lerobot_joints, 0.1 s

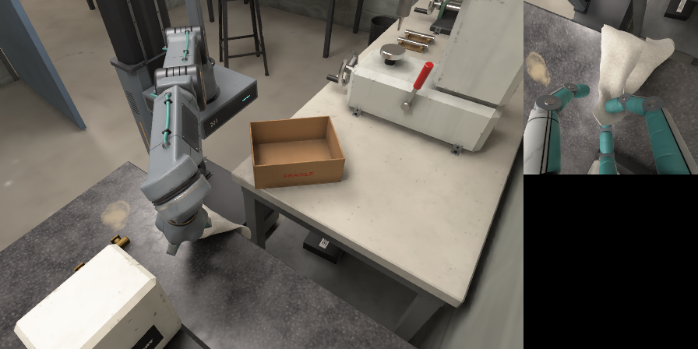R joints 44 72 19 -61 138 -89, 484 -452 166, -32 12 -94, 93 -12 -34, 22, tips 0 -43 147, 6 -2 131, -7 -4 130. Torso joints 496. Camera 866 -655 771, -43 53 -73, 80 60 -3
{"j1.pos": 43.7, "j2.pos": 71.8, "j3.pos": 18.5, "j4.pos": -60.9, "j5.pos": 138.1, "j6.pos": -89.4, "grip.pos": 16, "thumb_x.pos": 0.0, "thumb_y.pos": -42.8, "thumb_z.pos": 146.7, "index_x.pos": 5.8, "index_y.pos": -2.2, "index_z.pos": 130.8, "middle_x.pos": -7.3, "middle_y.pos": -4.1, "middle_z.pos": 130.4, "t1.pos": 495.9}

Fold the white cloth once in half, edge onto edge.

{"j1.pos": 44.2, "j2.pos": 71.1, "j3.pos": 20.2, "j4.pos": -58.1, "j5.pos": 135.0, "j6.pos": -87.3, "grip.pos": 16, "thumb_x.pos": 0.0, "thumb_y.pos": -43.3, "thumb_z.pos": 146.9, "index_x.pos": -7.2, "index_y.pos": -4.2, "index_z.pos": 121.7, "middle_x.pos": 6.5, "middle_y.pos": -4.2, "middle_z.pos": 122.5, "t1.pos": 496.1}
